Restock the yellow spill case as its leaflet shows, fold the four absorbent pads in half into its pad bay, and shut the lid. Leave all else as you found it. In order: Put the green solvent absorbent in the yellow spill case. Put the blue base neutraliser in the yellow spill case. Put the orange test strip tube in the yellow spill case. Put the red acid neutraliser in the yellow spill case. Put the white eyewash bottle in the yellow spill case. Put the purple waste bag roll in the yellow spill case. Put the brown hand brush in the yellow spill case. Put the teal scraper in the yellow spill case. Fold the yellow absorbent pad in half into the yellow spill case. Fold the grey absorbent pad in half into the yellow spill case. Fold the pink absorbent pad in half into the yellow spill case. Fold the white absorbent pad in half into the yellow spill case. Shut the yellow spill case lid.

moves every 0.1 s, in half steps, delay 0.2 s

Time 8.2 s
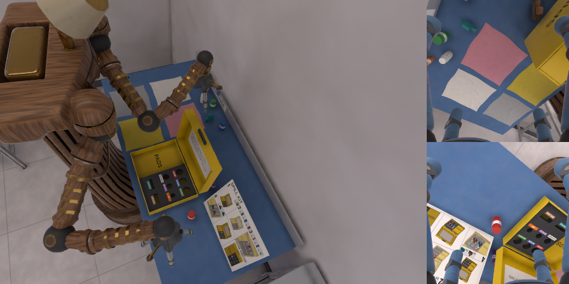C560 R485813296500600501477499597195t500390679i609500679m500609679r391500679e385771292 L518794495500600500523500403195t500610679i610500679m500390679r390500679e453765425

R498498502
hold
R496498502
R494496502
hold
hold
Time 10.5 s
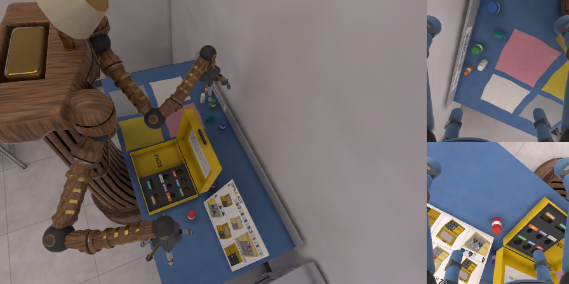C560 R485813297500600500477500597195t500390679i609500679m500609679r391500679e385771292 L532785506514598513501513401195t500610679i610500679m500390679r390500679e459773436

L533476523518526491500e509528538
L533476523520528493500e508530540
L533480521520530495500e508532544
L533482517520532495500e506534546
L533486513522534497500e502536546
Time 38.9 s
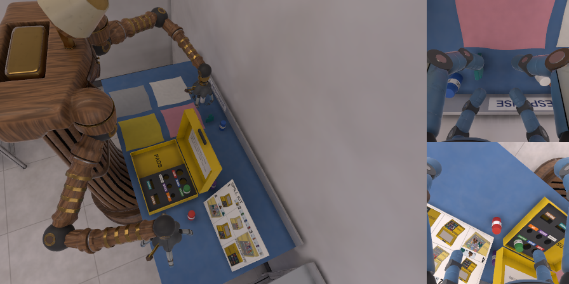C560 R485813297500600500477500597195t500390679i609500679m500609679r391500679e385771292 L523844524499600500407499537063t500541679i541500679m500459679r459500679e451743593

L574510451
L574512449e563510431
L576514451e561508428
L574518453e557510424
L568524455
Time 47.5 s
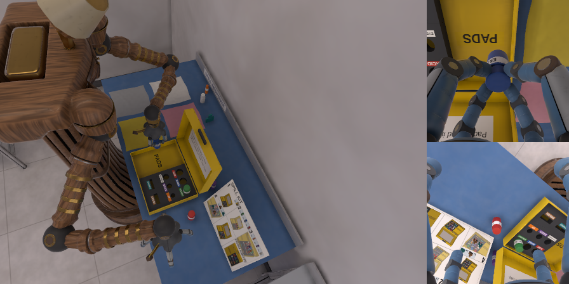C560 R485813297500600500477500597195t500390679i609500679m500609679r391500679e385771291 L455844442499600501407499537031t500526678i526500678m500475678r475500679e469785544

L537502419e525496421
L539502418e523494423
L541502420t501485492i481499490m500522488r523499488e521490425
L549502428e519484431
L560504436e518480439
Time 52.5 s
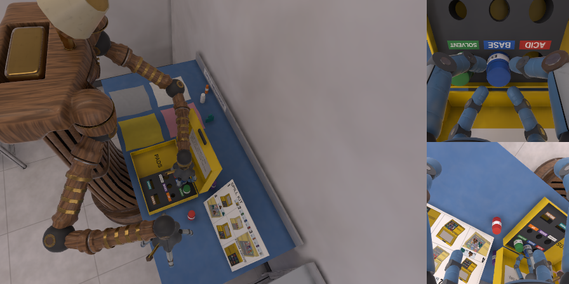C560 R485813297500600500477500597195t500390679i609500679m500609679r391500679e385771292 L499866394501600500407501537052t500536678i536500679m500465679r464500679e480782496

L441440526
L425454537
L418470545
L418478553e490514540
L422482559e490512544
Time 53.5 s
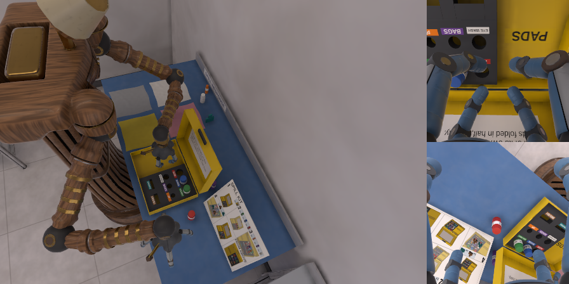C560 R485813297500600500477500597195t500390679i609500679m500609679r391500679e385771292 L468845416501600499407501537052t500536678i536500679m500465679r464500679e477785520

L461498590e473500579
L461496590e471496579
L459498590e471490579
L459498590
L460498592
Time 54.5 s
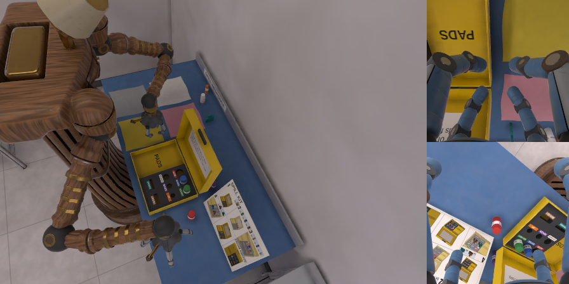C560 R485813297500600500477500597195t500390679i609500679m500609679r391500679e385771292 L449844464501600499407501537052t500536678i536500679m500465679r464500679e458779568

L534500591t500499500i499500500m500501500r501500500
L539500589t500498500i497500499m500504499r504500499
L539498589t500495498i492500497m500508497r508500497
L539496589t500500501i500501500m500501500r501500500
L535496589t500497499i495500499m500505498r505500498e444436554
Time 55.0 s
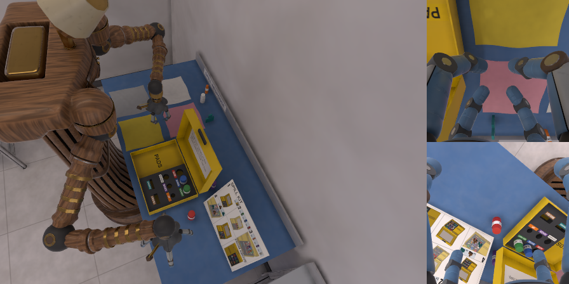C560 R485813297500600500477500597195t500390679i609500679m500609679r391500679e385771292 L456844488500600500407500537048t500534678i534500678m500467678r467500678e443763591

L536498591t500502501i504500502m500495502r495500502
L539498589t500501501i503500502r496500502
L543498586
L547500582
L551502578
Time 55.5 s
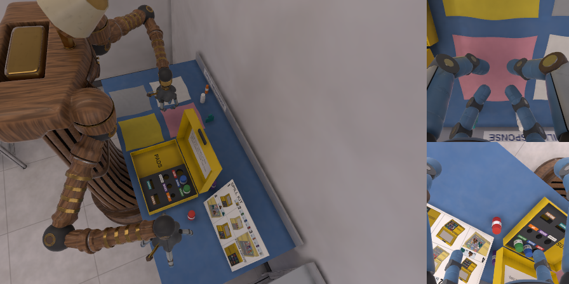C560 R485813297500600500477500597195t500390679i609500679m500609679r391500679e385771292 L467843513500600500407500537044t500533678i532500678m500469678r469500678e427747605

L555502574e484468513
L557502572e490474508
L561504570e498480504
L561508570e502486502
L561508572e504492500
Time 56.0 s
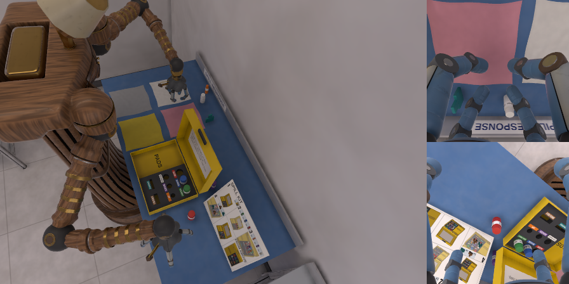C560 R485813297500600500477500597195t500390679i609500679m500609679r391500679e385771291 L482844533500600500407500537047t500533679i533500679m500467678r467500679e420738610

L559504574e504492500
L557502572e506490500
L559502572e512492498
L563502570
L563504570
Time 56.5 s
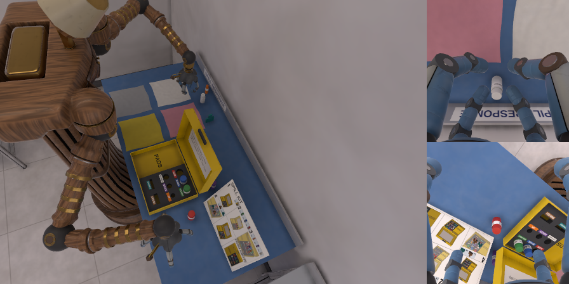C560 R485813297500600500477500597195t500390679i609500679m500609679r391500679e385771292 L499846553500600500407500537047t500533679i533500679m500467678r467500679e421735610

L561506570
L561506572e528504489
L561508570e532506487
L561518564e533518483
L556534554e541530476
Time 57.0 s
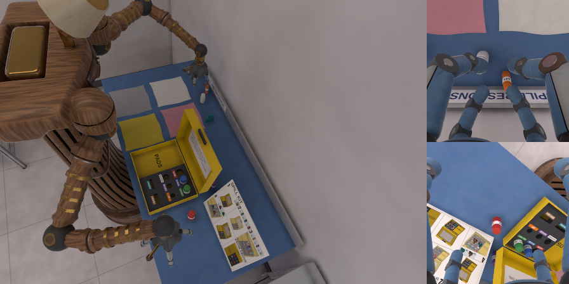C560 R485813297500600500477500597195t500390679i609500679m500609679r391500679e385771292 L516847572499600499407500537047t500533679i533500679m500467678r467500679e427736608

L550546540e539532474
L541552526
L529548515
L520536509
L508520504
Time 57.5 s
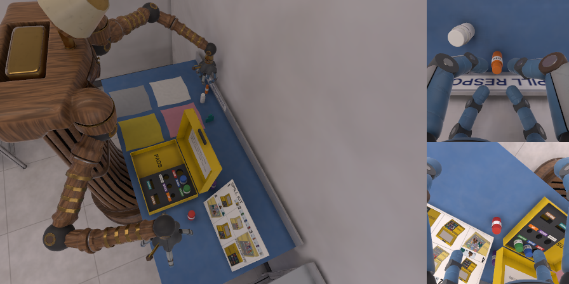C560 R485813297500600500477500597195t500390679i609500679m500609679r391500679e385771292 L531857585499600499407500537047t500533679i533500679m500467678r467500679e438744602

hold
hold
hold
L498500500
hold
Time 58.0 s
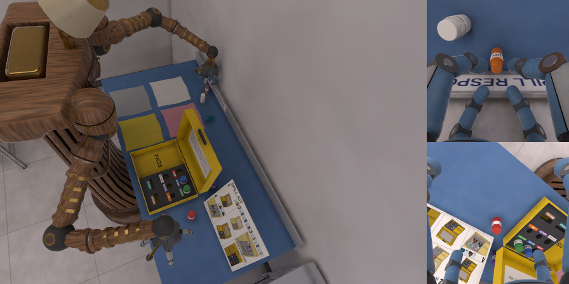C560 R485813297500600500477500597195t500390679i609500679m500609679r391500679e385771292 L534862587500600500407500537047t500533679i533500679m500467678r467500679e440748599

hold
L500500498
hold
hold
hold
R502506512500504498500t500505500i495500500m500495500r505500500 L496508500
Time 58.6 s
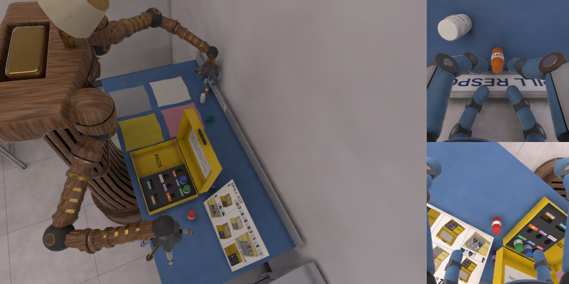C560 R485813297500600500477500597195t500390679i609500679m500609679r391500679e385771292 L535863586500600500407500537047t500533679i533500679m500467678r467500679e441748599

R511516526500510498500t500504501i494500502m500494502r506500502 L498516498
R517524537500514500500t500501500i499500500m500499500r501500500 L498522498
R522528543500516500500t500504499i496500499m500496499r504500499 L498524500
R524532549500516500500t500510499i491500499m500491499r509500499 L498526500e510512490
R522536553500518500500t500511499i490500499m500490499r510500499 L496526500
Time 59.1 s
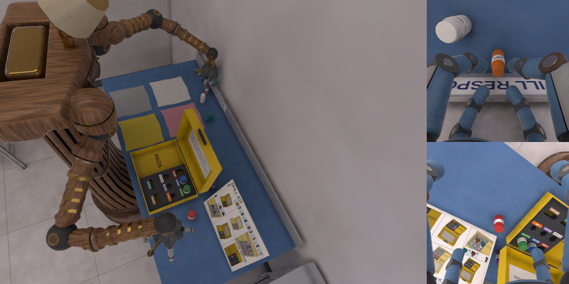C560 R487816301500600500483500599192t500394679i605500680m500605680r395500680e387774293 L534866586500600500407500537047t500533679i533500679m500467678r467500679e441750598

R524538553500518500500t500509500i489500500m500489500r511500500 L496520500
R524538553500518500500t500506500i489500500m500489500r511500500 L496516498t500497500i497500500m500502501r503500500
R524536551500520500500t500505500i488500500m500488500r512500500 L498508500t500494500i495500500m500504501r505500500
R526536551500520498500t500506500i488500500m500489500r511500500 Li495500500m500505500r506500500
R526536553500518498500t500507500i488500500m500488500r512500500 Lt500494500i495500500m500506500r506500500
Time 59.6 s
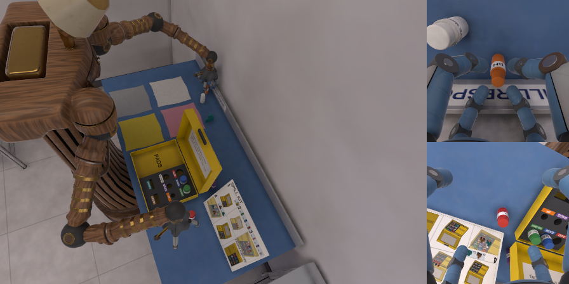C560 R495826315500600500500500600164t500407679i591500679m500591679r409500679e396783296 L534872586500600500407500537046t500533679i533500679m500467679r467500679e442753596

R524536553500518500500t500508500i488500500m500488500r512500500e538510503 Lt500494500i495500500m500506500r506500500
R524538551500518500500t500509500i488500500m500488500r512500500e538506499 Lt500494500i495500500m500506500r506500500
R526538547500518498500t500509500i488500500m500488500r512500500e537522513 Lt500494500i495500500m500506500r506500500
R526542543500516498500t500509500i488500500m500488500r512500500 Lt500494500i494500500m500506500r506500500
R525548537500516500500t500509500i488500500m500488500r512500500 Lt500494500i494500500m500506500r506500500
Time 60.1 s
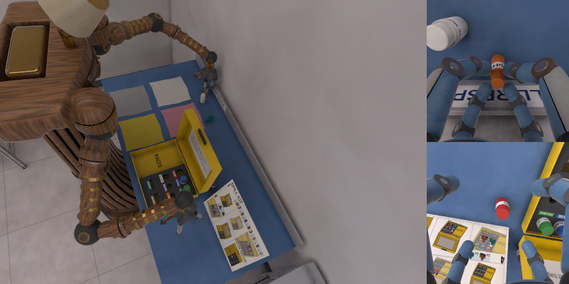C560 R502837329499600500519500598135t500418679i573500679m500573679r427500679e405790300 L534873586500600500407500537029t500523679i525500679m500475679r476500679e442754596

R523556531500514500500t500510500i488500500m500488500r512500500 Lt500494499i494500499m500507499r506500499
R521560523500512498500t500512500i488500500m500488500r512500500 Li494500499m500507499r507500499
R519556515500510498500t500512500i488500500m500488500r512500500 Lt500498499i498500499m499503498r503500499
R516550509500508498500t500512500i488500500m500488500r512500500 Lt500493496i491500495m499511494r510500494
R514540505500506498500t500512500i495500500m500495500r505500500 Lt500487493i483500490m499519489r518500489
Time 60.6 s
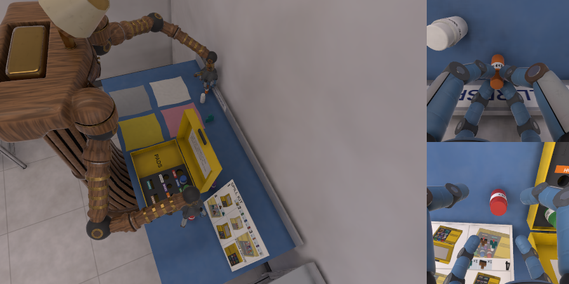C560 R510851339499600500533500595102t500434679i555500679m500555679r445500679e412798306 L534873586500600500407500537016t500517680i519500679m501481680r482500680e442754596

R510530504t500512500i494500500m500494500r506500500 Lt500483490i478500486m500524485r523500485
R504514502500502498500t500512500
Rt500502499i494500498m500494498r506500498 Li479500488
R498498500t500506498i487500496m500487496r513500496 Lt500485491
Rt500503500i499500500m500499500r501500500 Lr522500487
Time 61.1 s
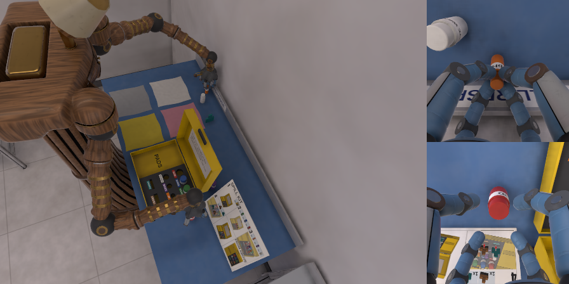C560 R513862340500600500537500593071t500453679i543500679m500544679r456500679e414802310 L534873586500600500407500537013t500515679i517500678m501482679r484500679e442754596

Rt500506499i495500499m500495499r505500499
Rt500498501i506500502m500506502r494500502
Rt500500501
L498496500
hold
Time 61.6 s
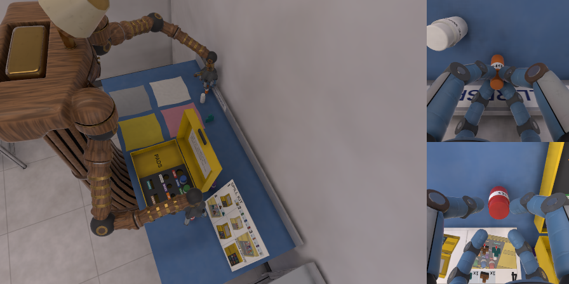C560 R513861340500600500537500593059t500459678i537500677m500537677r463500677e414802310 L534873586500600500407500537013t500515679i517500678m501482679r484500679e442754596

hold
hold
R496508500
R496518502
R498524502
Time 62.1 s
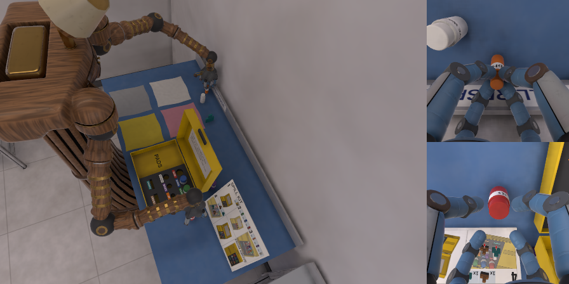C560 R513862340500600500537500593064t500458679i541500679m500542679r458500679e414802310 L534872586500600500407500537013t500515679i517500678m501482679r484500679e442754596

R498528502
R498528500
R498528500
R498522500
R496516500
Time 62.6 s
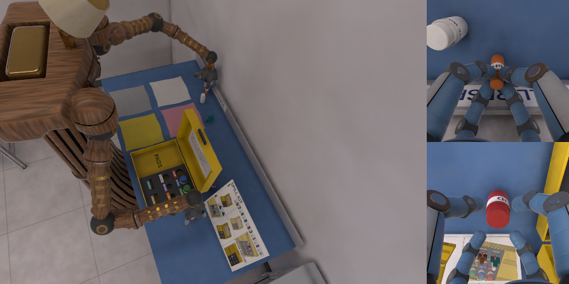C560 R513869341500600500537500593064t500458679i541500679m500542679r458500679e413803311 L534872586500600500407500537013t500515679i517500678m501482679r484500679e442754596

R496508498
hold
hold
Rt500503500i498500500m500498500r502500500
Rt500505500i496500500m500496500r504500500
Rt500505500
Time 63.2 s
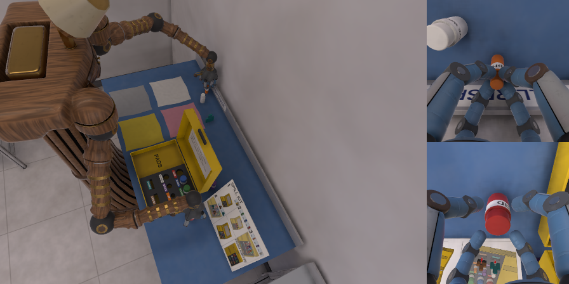C560 R513872341500600500537500593064t500458679i541500679m500542679r458500679e412804312 L534872586500600500407500537013t500515679i517500678m501482679r484500679e442754596

Rt500505500i496500500m500496500r504500500
Rt500505500i496500500m500496500r504500500
Rt500505500i496500500m500496500r504500500
Rt500505500i495500500m500495500r505500500
Rt500505500i495500500m500495500r505500500
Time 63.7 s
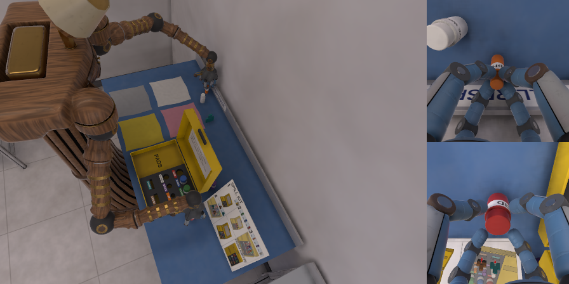C560 R513872341500600500537500593050t500466679i536500679m500536679r464500679e412804312 L534872586500600500407500537013t500515679i517500678m501482679r484500679e442754596

Rt500505500i495500500m500495500r505500500
Rt500505500i495500500m500495500r505500500
Rt500505500i495500500m500495500r505500500
Rt500505500i495500500m500495500r505500500
Rt500499500i495500500m500499500r502500500
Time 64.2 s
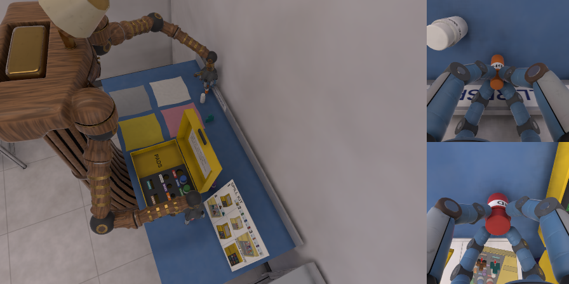C560 R513872341500600500537500593036t500474679i529500679m500529679r471500679e412804312 L534872586500600500407500537013t500515679i517500678m501482679r484500679e442754596

Ri498500500r500500499
Rt500507497i492500496m500490496r509500496
Rt500514494i485500492m500483492r517500492
Ri485500492m500483492r517500492
Ri485500492
Rm500483492
hold
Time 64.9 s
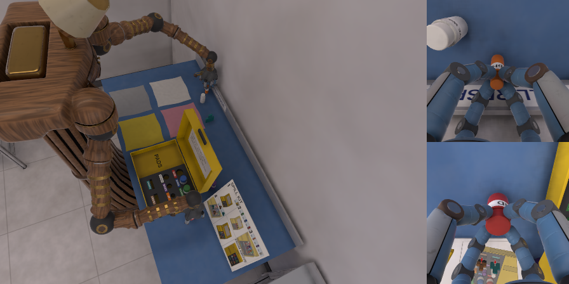C560 R513872341500600500537500593032t500476679i525500678m500527679r473500679e412804312 L534872586500600500407500537013t500515679i517500678m501482679r484500679e442754596

hold
R500480500
R500458502
R496442504
R490430508t500512494i485500492m500482491r517500492 Lm499523486r522501487
R481424519t500514493i483500491m500480490r519500490e515464463
R471426529t500515492i481500489m500478488r521500489e513462461
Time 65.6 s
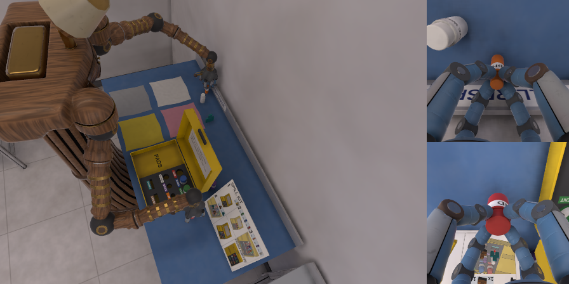C560 R513863342500600500537500593032t500476679i525500678m500527679r473500679e413803311 L534872586500600500407500537013t500515679i517500678m501482679r484500679e442754596

R464436543t500516492i480500489m500477488r522500489e509478480
R460448560e515474477
R461466574r522500488e523482485
R465484579
R471496583e538506507
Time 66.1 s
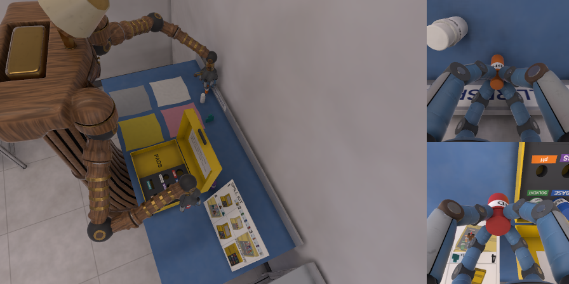C560 R505846353501600499538500593031t500476679i524500678m500527679r474500679e414795303 L534872586500600500407500537013t500515679i517500678m500482679r484500679e442754596

R475500585e550494498
R471500585e546508510
R467500585e549508512
R467500583e556500510
R471500581e559506518
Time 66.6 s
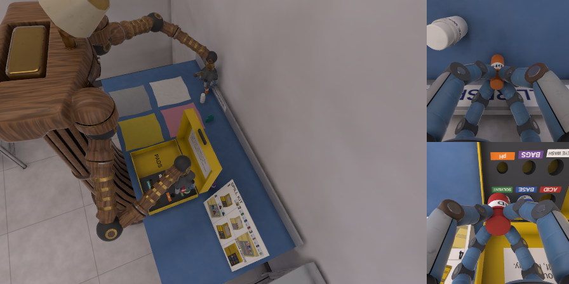C560 R497845376501600499538500593031t500476679i524500678m500527679r474500678e423795304 L534873586500600500407500537013t500515679i517500678m500482679r484500679e442754596

R475502585e573504519
R479506587e575514531
R491516580e560530548
R501528572e542536556
R502540552e526526541
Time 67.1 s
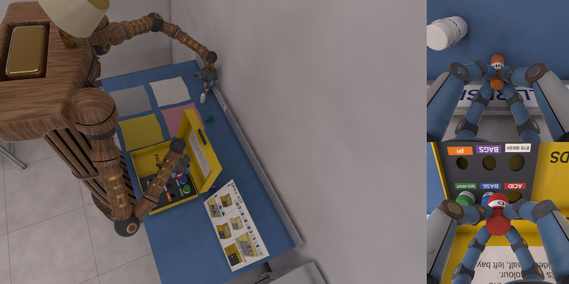C560 R491846399500600499537500593031t500476679i524500678m500527679r474500678e440797309 L534873586500600500407500537013t500515679i517500678m500482679r484500679e442754596

R501546530
R500544510
R498538498
R500522496
Ri481501490 L498498498
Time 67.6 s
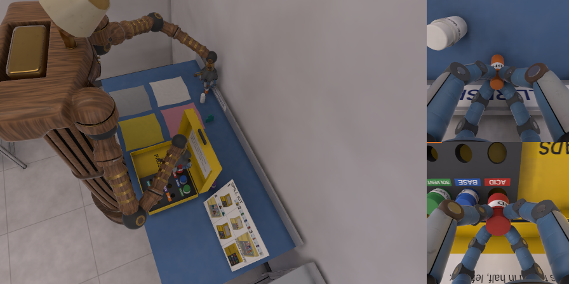C560 R492858410500600499537501593031t500476679i524500678m500527679r474500678e445803318 L534872586500600500407500537013t500515679i517500678m500482679r484500679e442753596

hold
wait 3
R498498496
hold
hold
R498500498
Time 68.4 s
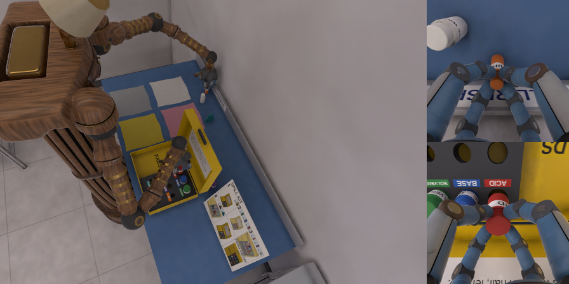C560 R492860409500600500537500593031t500476679i524500678m500527679r474500678e444803317 L534872586500600500407500537013t500515679i517500678m500482679r484500679e442754596

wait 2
R496502498
R494508496
R496514496
R498516498
R498518500
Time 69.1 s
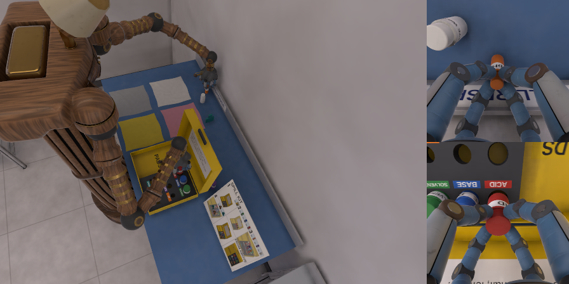C560 R491861409500600500537500593031t500477679i524500678m500527679r474500678e444803317 L534872586500600500407500537013t500515679i517500678m500482679r484500679e442754596

R496518498
R496518498
R498518498
R498518500
R498518498e506498502
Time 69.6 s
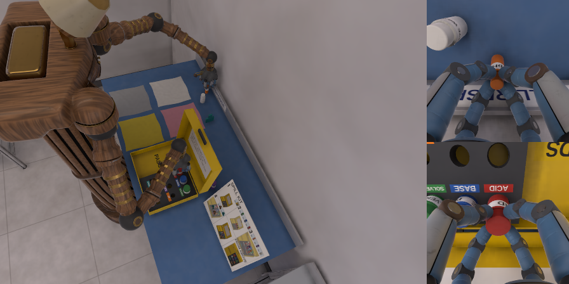C560 R491866409500600500537500593031t500476679i525500678m500527679r474500678e442803317 L534872586500600500407500537013t500515679i517500678m500482679r484500679e442754596

R498516498
R498516498
R498510498
Rt500516491r522501488
Ri482502490m499477487
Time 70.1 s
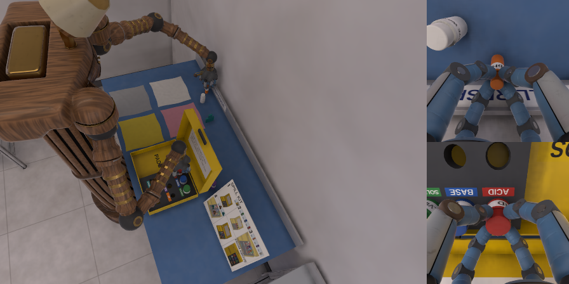C560 R491871409500600500537500593031t500477679i525500678m500527679r474500678e442803317 L534872586500600500407500537013t500515679i517500678m500482679r484500679e442754596

hold
Rt500512494i486501493m499482491r517500492
Rt500504498i495500498m500494497r506500497
Rt500499500i501500500m500500501r499500500
Rt500499500i501500500m500501500r499500500
Rt500498500i502500500m500501500r498500500
Rt500498500i502500500m500502500r498500500
Rt500493500i506500500m500505500r494500500
Rt500490500i509500500m500509499r492500500
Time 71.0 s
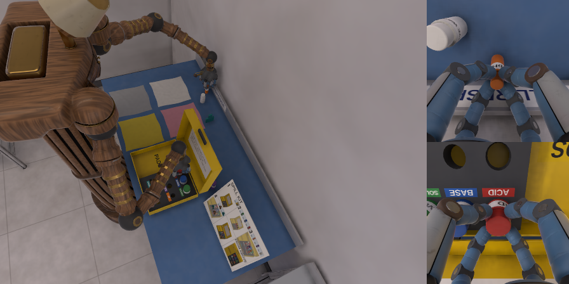C560 R491871409500600500537500593035t500475679i527500679m500529679r472501679e442803317 L534873586500600500407500537013t500515679i517500678m500482679r484500679e442754596

Rt500492500i507500500m500506499r494499500
Rm500502500
hold
hold
R498496498 L498494498
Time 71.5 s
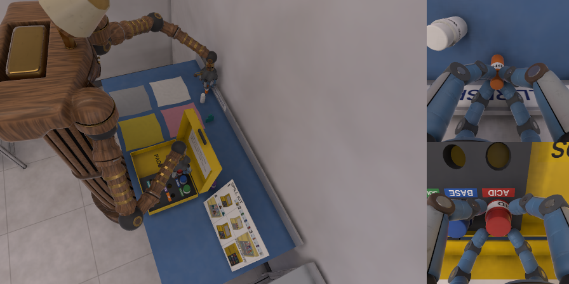C560 R491872409500600500537500593052t500464679i535500678m500536679r464500679e442803317 L534872586500600500407500537013t500515679i517500678m500482679r484500679e442754596

R498486498e504488504 L498484498e506488496
R498472498e504472504 L498470498e506472496
R498458500e504462504 L498456498e506462496
R498448500e504460504 L498446498e504458498
R498450498e504460504 L498446500e504456498
R498458498e504462504 L498456498e506460496
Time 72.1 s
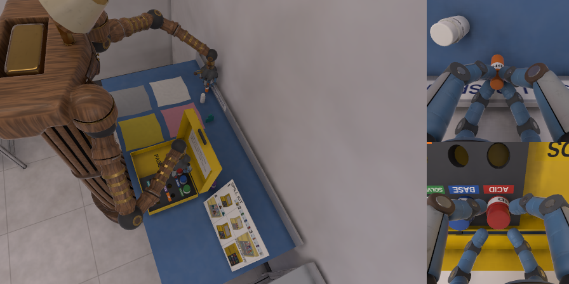C560 R491866409500600500537500593052t500464679i535500678m500536679r464500679e442798317 L534867586500600500407500537013t500515679i517500678m500482679r484500679e442748597

R498460498e504462504 L498462498e506466496
R500460498e504462504 L498460498e506466496
R500462498e502462504 L498460498e506464496
R498462498e502462504 L498458498e506464496
R496458498e502462504 L498456498e506464496
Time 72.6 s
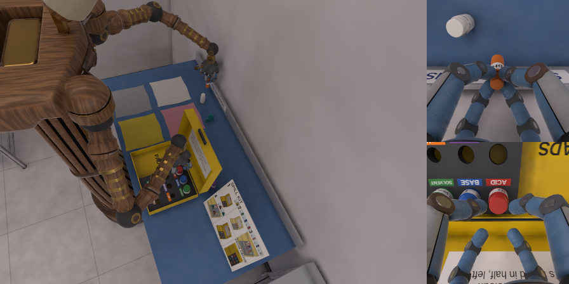C560 R491854409500600500537500593052t500464679i535500678m500536679r464500679e442787317 L534854586500600500407500537013t500515679i517500678m500482679r484500679e441736597

R498458498e504462504 L498458498e506464496
R498464500e504462504 L498464500e506466494
R498476500e502464504 L498474500e508472492
R498490498e502480504 Le508486492
hold
